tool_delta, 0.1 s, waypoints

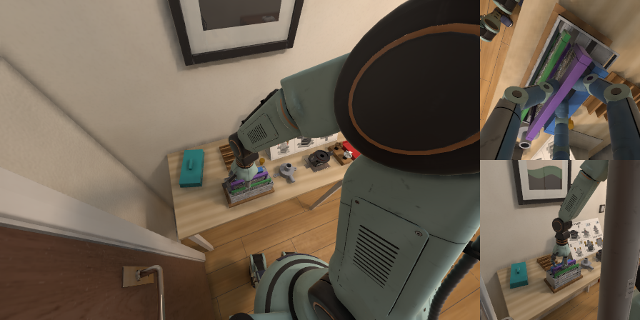R 14 582 294, -1 100 4, -33 -4 94, 20, tips 0 -9 147, 18 13 147, -18 14 147. Base. Camera 1523, 0 83 56, 100 0 0

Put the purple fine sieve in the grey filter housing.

R500500510501500500485t500516491i498489497m502490497 B500500500
